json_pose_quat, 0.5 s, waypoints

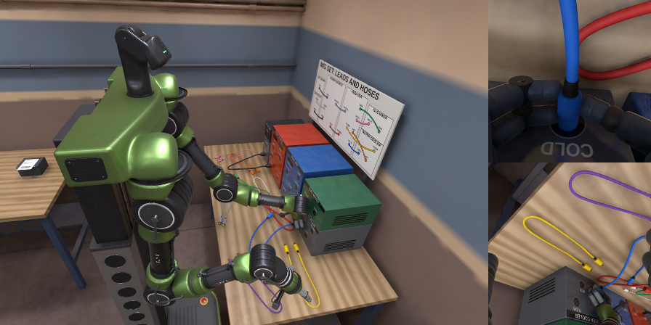R 432 -267 222, 24 30 -93, -78 62 0, 126, tips 0 -75 145, 12 74 147, -12 74 147. L 656 148 39, 20 1 -98, 0 100 1, 11, tips 0 14 128, 12 -14 130, -12 -14 129. Base. Camera 156 -703 1061, 19 80 -56, 98 -20 4
{"right": {"position": [0.432, -0.267, 0.222], "rotation": [0.174, -0.426, 0.884, 0.084], "gripper": 0.126, "thumb": [0.000, -0.075, 0.145], "index": [0.012, 0.074, 0.147], "middle": [-0.012, 0.074, 0.147]}, "left": {"position": [0.656, 0.148, 0.039], "rotation": [0.101, 0.001, 0.995, 0.003], "gripper": 0.011, "thumb": [0.000, 0.014, 0.128], "index": [0.012, -0.014, 0.130], "middle": [-0.012, -0.014, 0.129]}, "base": [0.000, 0.000, 0.000]}

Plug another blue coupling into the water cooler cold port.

{"right": {"thumb": [0.000, -0.075, 0.146]}, "left": {"gripper": 0.023, "thumb": [0.000, 0.021, 0.129], "index": [0.012, -0.021, 0.130], "middle": [-0.012, -0.021, 0.130]}}
